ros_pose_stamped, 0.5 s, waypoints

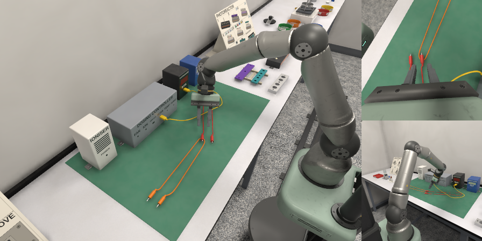R 501 128 862, -26 45 -86, 87 50 0, 28. Base. Camera 177 762 1525, 42 -61 -68, -82 -57 0
pose: {position: {x: 0.5007, y: 0.1279, z: 0.8617}, orientation: {x: -0.484, y: -0.833, z: -0.133, w: 0.231}}
gripper: {position: 0.0278}
base: {forward: 0.0000, left: 0.0000, turn_left: 0.000}

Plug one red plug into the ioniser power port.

pose: {position: {x: 0.4869, y: 0.1542, z: 0.8211}, orientation: {x: -0.475, y: -0.833, z: -0.138, w: 0.247}}
base: {forward: 0.0000, left: -0.0002, turn_left: 0.000}
